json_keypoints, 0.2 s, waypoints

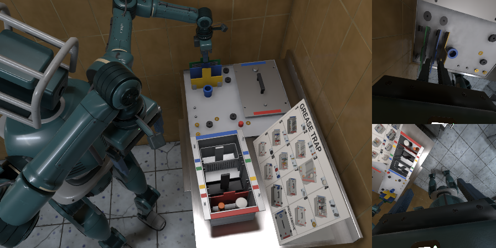R 351 29 562, 0 0 -100, 0 -100 0, 110. L 88 668 177, -2 2 -100, 64 -77 -3, 19. Base. Camera 657 -166 1144, -37 42 -83, 82 57 -7
{"right": {"points": [351.1, 28.4, 682.0, 351.1, 93.6, 562.1, 351.1, -36.4, 562.0]}, "left": {"points": [89.7, 666.0, 296.5, 100.2, 653.4, 176.0, 75.0, 683.5, 177.1]}, "base": [0.0, 0.0, 0.000]}

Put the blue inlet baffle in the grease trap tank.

{"right": {"points": [351.0, 28.5, 682.0, 351.1, 93.6, 562.1, 351.0, -36.4, 562.0]}, "left": {"points": [89.8, 666.0, 293.0, 100.2, 653.4, 172.5, 75.0, 683.5, 173.6]}, "base": [-0.2, -0.1, 0.000]}
